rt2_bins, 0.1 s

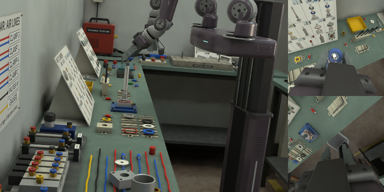R 281 -274 272, 0 0 -100, -66 -75 0, 40. L 436 -125 252, 53 -43 -73, -64 -77 0, 47. Base. Camera 929 1860 543, -27 -93 -22, -96 26 9

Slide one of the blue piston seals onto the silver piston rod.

0 128 128 128 128 128 128 148 129 128 125 128 128 128 156 128 128 128
